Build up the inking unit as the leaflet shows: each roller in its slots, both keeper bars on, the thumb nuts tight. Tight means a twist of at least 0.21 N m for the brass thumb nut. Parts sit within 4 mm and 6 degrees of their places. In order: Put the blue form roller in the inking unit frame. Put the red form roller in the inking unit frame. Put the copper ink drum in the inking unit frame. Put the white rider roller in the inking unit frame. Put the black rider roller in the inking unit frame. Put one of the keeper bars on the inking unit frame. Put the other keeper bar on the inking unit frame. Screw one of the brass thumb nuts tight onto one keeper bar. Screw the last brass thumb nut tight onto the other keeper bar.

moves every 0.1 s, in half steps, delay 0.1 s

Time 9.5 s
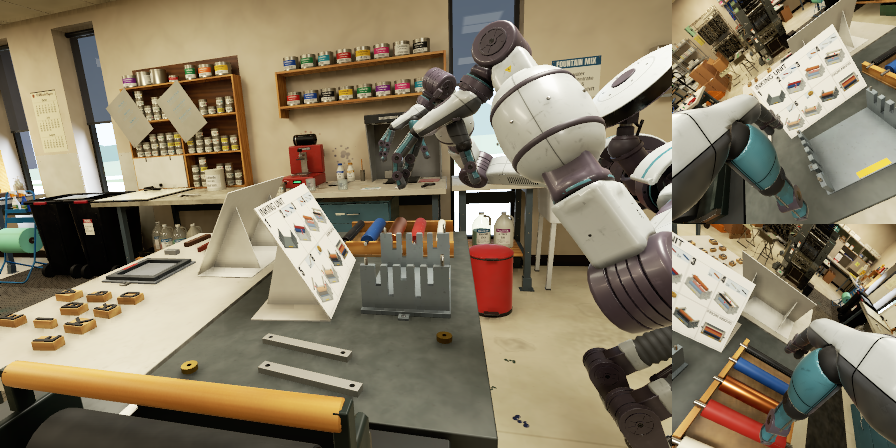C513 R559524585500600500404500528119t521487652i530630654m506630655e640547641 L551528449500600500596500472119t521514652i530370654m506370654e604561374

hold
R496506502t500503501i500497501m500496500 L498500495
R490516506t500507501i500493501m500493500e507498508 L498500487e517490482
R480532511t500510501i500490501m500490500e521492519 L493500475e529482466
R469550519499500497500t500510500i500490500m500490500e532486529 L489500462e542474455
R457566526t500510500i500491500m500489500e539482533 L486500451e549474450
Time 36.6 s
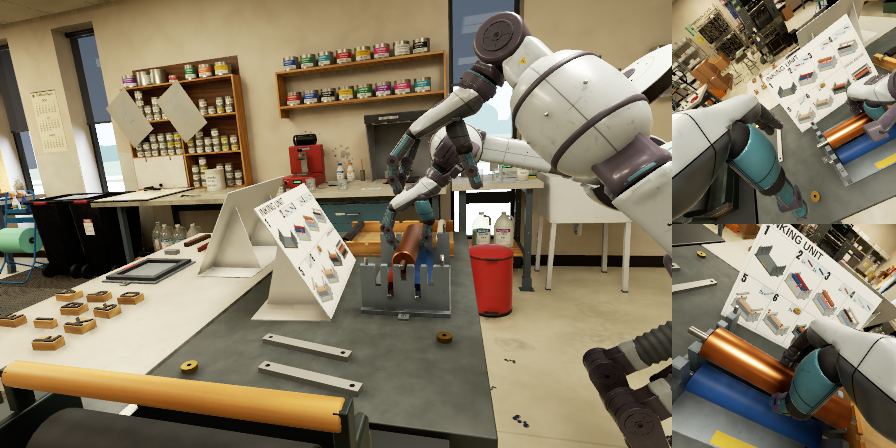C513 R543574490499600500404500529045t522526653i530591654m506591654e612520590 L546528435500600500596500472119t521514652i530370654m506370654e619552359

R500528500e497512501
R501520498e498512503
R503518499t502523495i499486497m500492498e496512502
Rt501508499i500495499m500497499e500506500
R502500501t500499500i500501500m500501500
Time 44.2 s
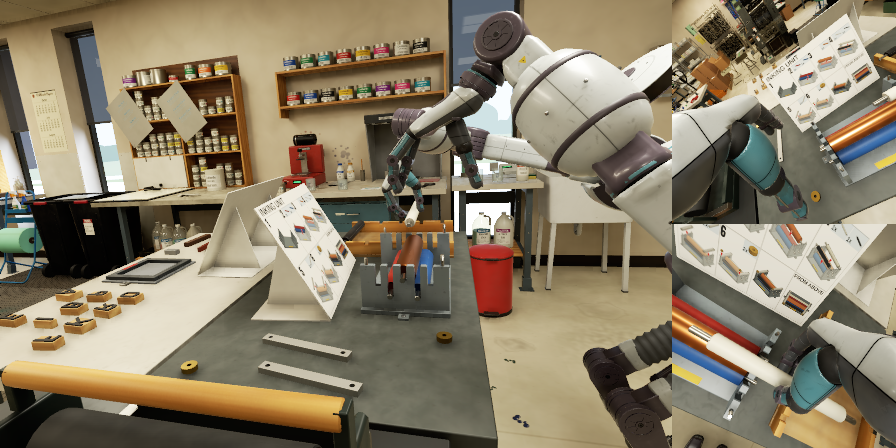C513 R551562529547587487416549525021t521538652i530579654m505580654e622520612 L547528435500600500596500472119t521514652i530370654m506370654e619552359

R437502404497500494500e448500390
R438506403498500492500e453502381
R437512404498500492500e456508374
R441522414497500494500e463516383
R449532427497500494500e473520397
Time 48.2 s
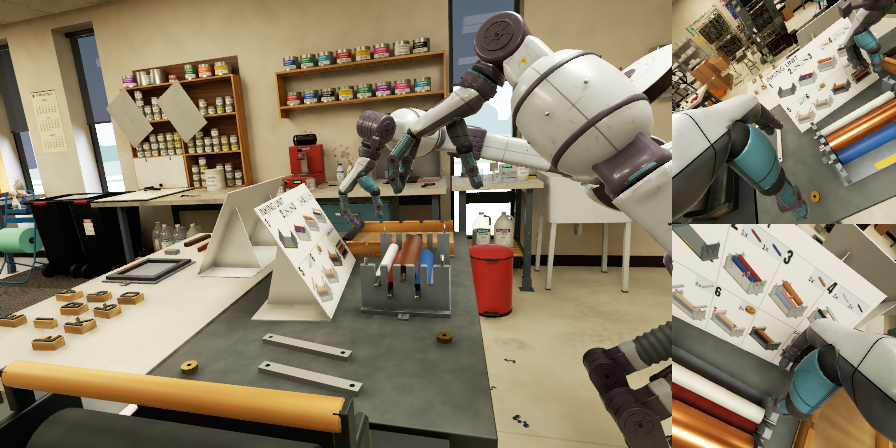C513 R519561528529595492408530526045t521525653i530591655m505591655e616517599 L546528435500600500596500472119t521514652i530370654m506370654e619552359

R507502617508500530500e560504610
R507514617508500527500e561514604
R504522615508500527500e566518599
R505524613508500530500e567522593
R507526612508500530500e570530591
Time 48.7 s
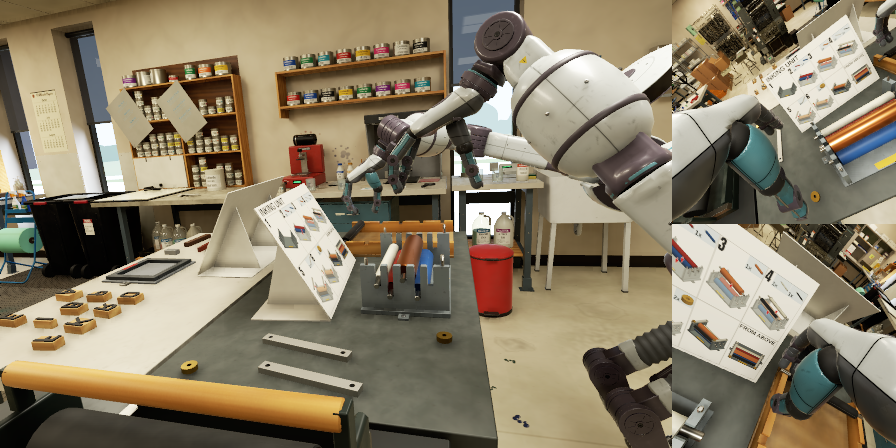C513 R520562559502600500404502528046t521525653i530591655m505591655e632518627 L546528435500600500596500472119t521514652i530370654m506370654e620552359

R507526612508500530500e573532585
R505526613508500530500e573536578
R506530611508500530500e573540574
R505526604507500529500e574540565
R505522593507500525500e564536553
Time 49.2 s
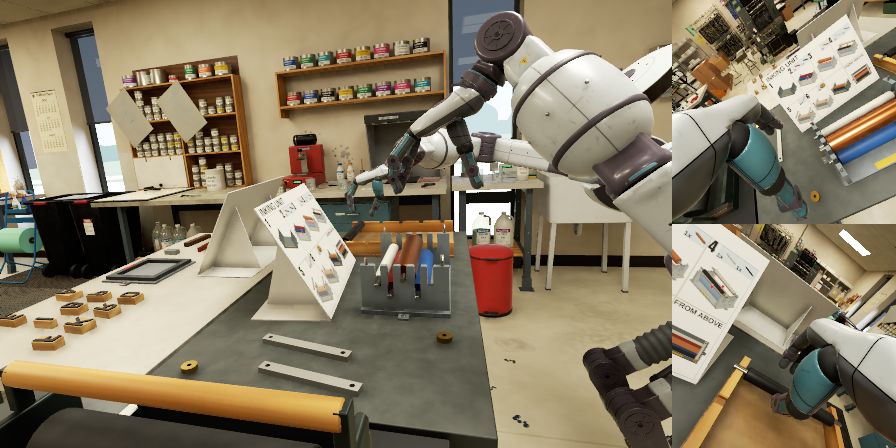C513 R520568588475596507407474526046t521525653i530591655m505591655e651527648 L547528435500600500596500472119t521514652i530370654m506370654e620552359

R504518569506500517500
R501510542503500511500
R501506519502500505500
hold
hold
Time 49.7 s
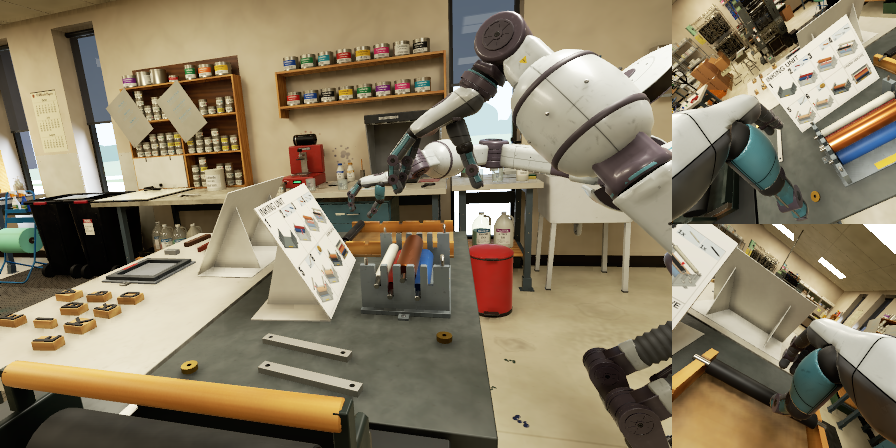C513 R521572605461591511412459525046t521525653i530591655m505591655e662534657 L547528435500600500596500472119t521514652i530370654m506370654e619552359

hold
R496508502
R493518505
R486536508
R481550510e490522497
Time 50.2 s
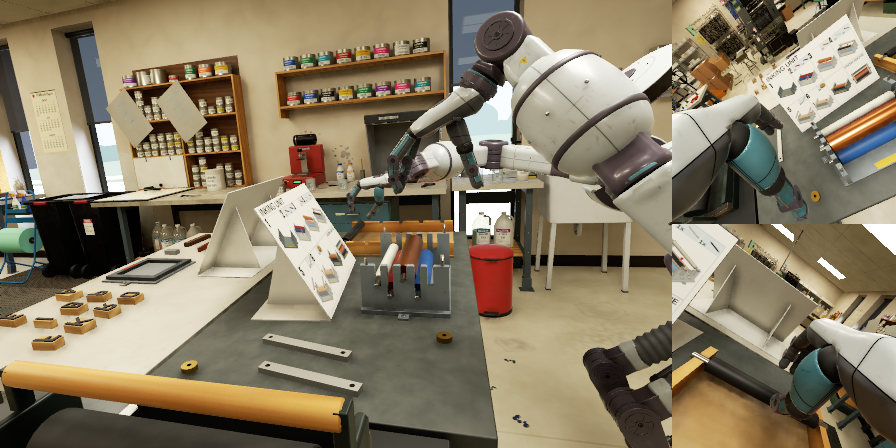C513 R519575605461591511412459525046t521525653i530591655m505591655e661536657 L547528435500600500596500472119t521514652i530370654m506370654e619552359

R476558509e487524495
R477556508e484522491
R480546507 Le504496498
R484534505499500502500t500502500i500498500m501498500
R490532501t500506500i500495500m501494500
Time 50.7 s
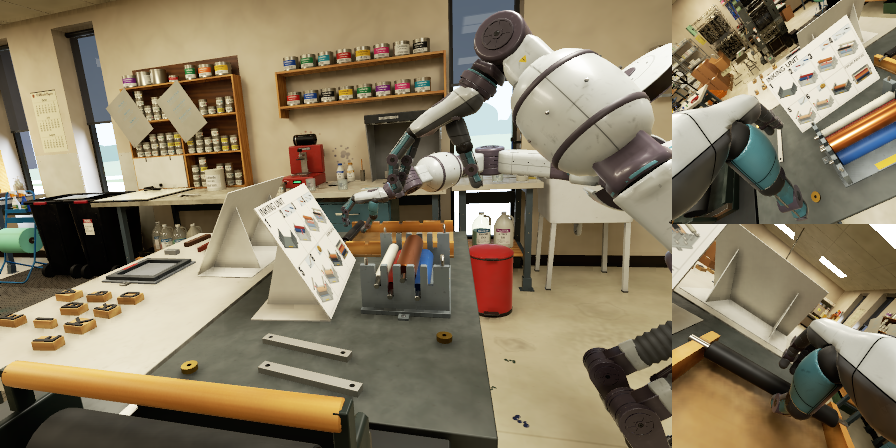C513 R514589607461591511412460525045t521525653i530590655m505591655e657542655 L547528435500600500596500472119t521514652i530370654m506370654e620552359

R490518501t500509500i500492500m500491500
R495512502t500510500i500490500m500490500
Rt500509500i500495500m500494500
Rt500497500i500495500m500499500
Rt501510497i499493498m500496498
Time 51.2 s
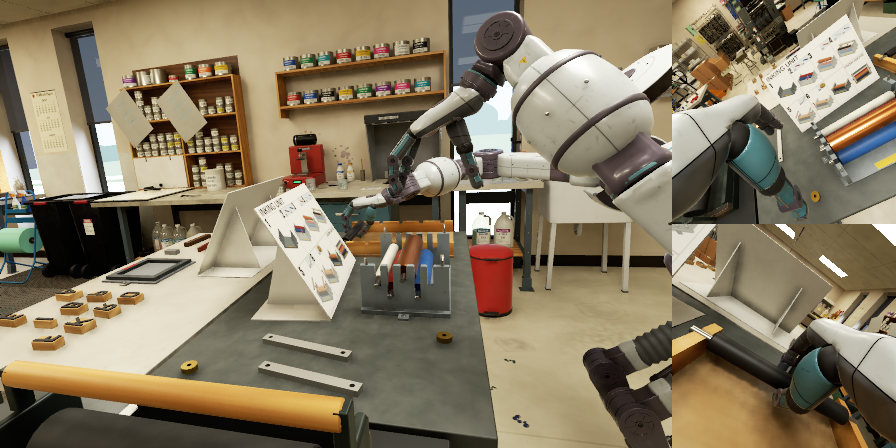C513 R513591608461591511412459525028t521533654i530582655m506582655e656544655 L547528435500600500596500472119t521514652i530370654m506370654e619552359

R500500500t502523493i499485495m500491496
Rt504534488i499479492m500488495
Ri500480493
Rt504533489i500479493m501488496
R502496501
Re502492501
hold
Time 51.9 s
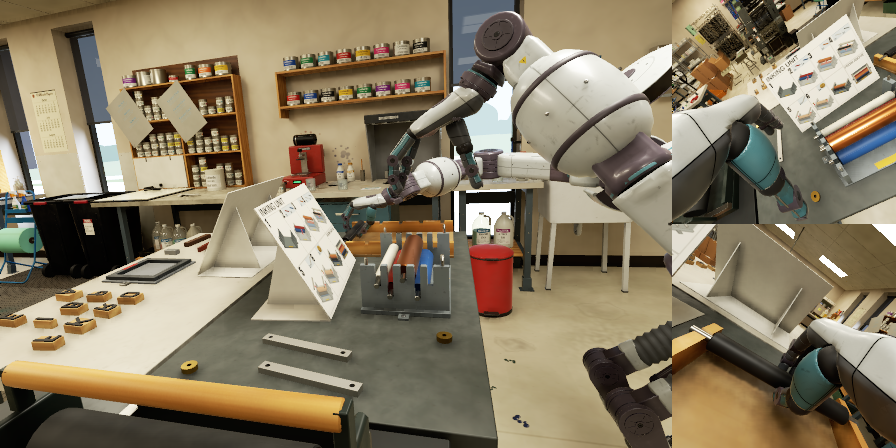C513 R512592608461591511412459525025t521534653i530580655m506580655e657543655 L546528435500600500596500472119t521514652i530370654m506370654e619552359

hold
Rt503531489i499480493m500489496
hold
R501490498
R501478498
R503456495
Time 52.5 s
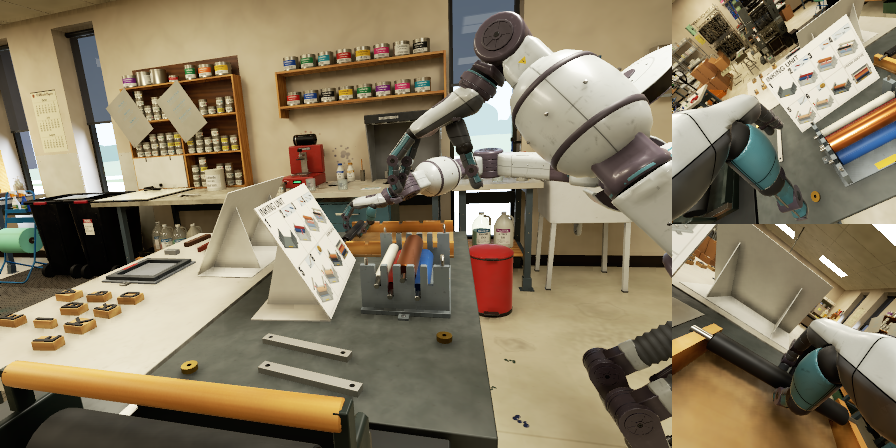C513 R512591608461591511412459525025t521534653i529580654m505580655e657543655 L546528435500600500596500472119t521514652i530370654m506370654e619552359

R506436485e503470499
R516424461501500503500e495460493
R527432432e492466491
R534442411502500504500e485476487
R535450402502500504500e475476479
